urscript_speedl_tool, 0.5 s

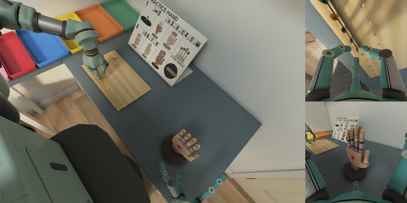R 178 526 34, 16 0 99, 85 50 -14, 142, tips 0 -109 127, 96 55 129, -96 55 129. L -209 632 480, 0 100 0, 76 0 65, 30, tips 0 23 147, 20 -11 146, -20 -12 147. Base. Camera 690, 10 88 46, 99 -11 0

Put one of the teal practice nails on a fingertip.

speedl(in_tool([0.000, 0.000, 0.000, 0.00, 0.00, 0.00]), a=5) # right
rq_move(0) # right
set_thumb([0.000, 0.000, 0.000]) # right
set_index([0.000, 0.000, 0.000]) # right
set_middle([0.000, 0.000, 0.000]) # right
speedl(in_tool([0.001, -0.003, 0.021, 0.00, 0.00, 0.00]), a=5) # left
rq_move(201) # left
set_thumb([0.000, 0.000, 0.000]) # left
set_index([0.000, 0.000, 0.000]) # left
set_middle([0.000, 0.000, 0.000]) # left
set_base([0.000, 0.000, 0.000])
